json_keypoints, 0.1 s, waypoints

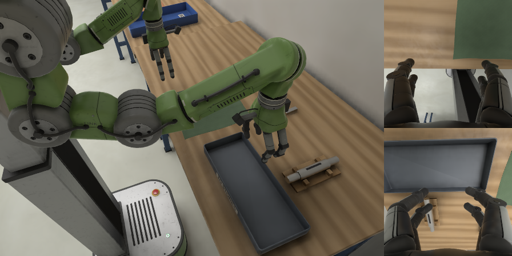R 480 -268 978, -1 0 -100, -2 100 0, 71, tips 18 -45 147, 18 42 146, -18 42 146, -18 -42 146. L 330 205 987, 0 0 -100, 0 -100 0, 126, tips 18 74 147, 18 -74 147, -18 -74 147, -18 74 147. Base. Camera 203 -609 1498, 18 66 -73, 94 -34 -8
{"right": {"points": [481.1, -268.9, 1098.1, 480.8, -314.0, 978.0, 478.9, -222.9, 978.3], "thumb": [18.4, -45.4, 147.0], "index": [18.4, 41.7, 146.5], "middle": [-18.4, 41.7, 146.5], "ring": [-18.4, -41.6, 146.5]}, "left": {"points": [329.7, 205.4, 1107.2, 329.7, 132.3, 987.2, 329.7, 278.4, 987.2], "thumb": [18.4, 74.0, 146.6], "index": [18.4, -74.1, 146.5], "middle": [-18.4, -74.1, 146.5], "ring": [-18.4, 74.1, 146.5]}, "base": [0.0, 0.0, 0.000]}

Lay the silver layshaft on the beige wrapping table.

{"right": {"points": [498.4, -283.5, 1096.9, 498.3, -328.4, 976.9, 498.4, -238.6, 976.9], "thumb": [18.4, -47.6, 147.0], "index": [18.4, 42.6, 146.8], "middle": [-18.4, 42.6, 146.8], "ring": [-18.4, -42.6, 146.8]}, "left": {"points": [329.4, 205.9, 1107.1, 329.3, 132.9, 987.1, 329.3, 279.0, 987.1]}, "base": [0.2, 0.2, 0.000]}
